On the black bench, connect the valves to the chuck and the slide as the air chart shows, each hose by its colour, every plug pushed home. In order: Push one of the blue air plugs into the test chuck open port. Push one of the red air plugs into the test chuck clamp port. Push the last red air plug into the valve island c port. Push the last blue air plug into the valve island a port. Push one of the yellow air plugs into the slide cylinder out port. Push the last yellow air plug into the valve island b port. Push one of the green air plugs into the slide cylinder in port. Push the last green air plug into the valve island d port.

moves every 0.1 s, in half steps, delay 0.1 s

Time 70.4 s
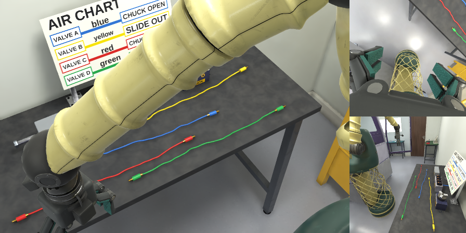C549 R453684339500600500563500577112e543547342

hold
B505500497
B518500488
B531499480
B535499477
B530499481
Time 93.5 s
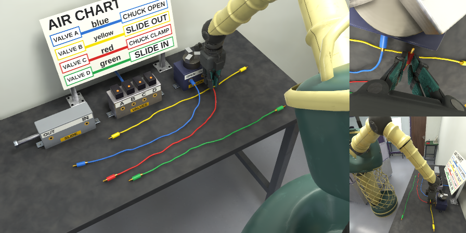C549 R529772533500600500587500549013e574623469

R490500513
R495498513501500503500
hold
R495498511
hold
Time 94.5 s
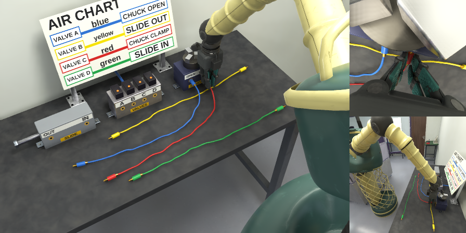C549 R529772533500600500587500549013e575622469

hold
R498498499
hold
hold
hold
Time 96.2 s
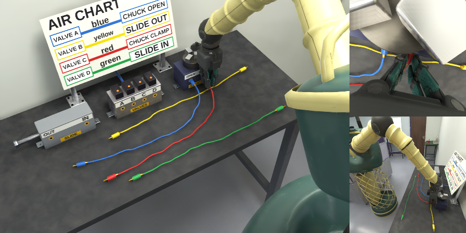C549 R528772535500600499587500549013e574625469

R493500506
hold
R492500503500498500509
hold
hold
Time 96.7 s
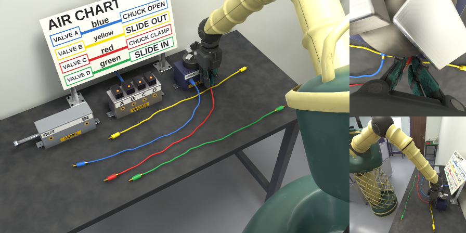C549 R528772535501600499587500549014e573625469

R495496502
R495492502
R495486502
R495482502504500502490
hold
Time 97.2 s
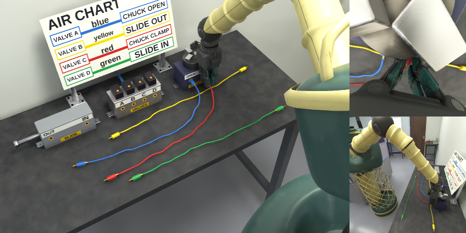C549 R528771535501600499587500549014e573624469

R494490500
hold
hold
R496492500
R496494498
hold
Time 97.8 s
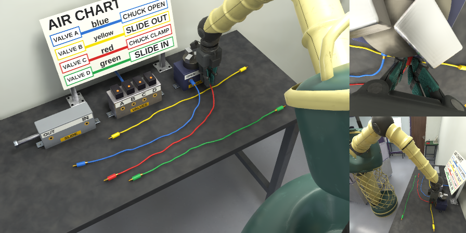C549 R528771535501600499587500549012e573624469

hold
R496494498501498503509
hold
hold
R496492500
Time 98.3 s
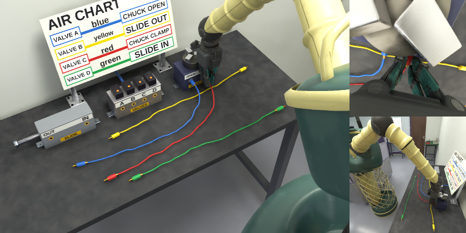C549 R528771535500600500587500549013e574624469

R494490500
R494486500
R494486498
hold
R494494498
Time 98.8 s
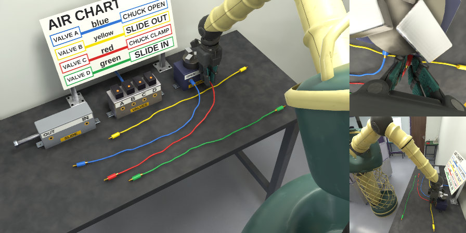C549 R528769536500600500587500549014e574622469

R494494498500498500490
Re506500500
hold
hold
R494496498
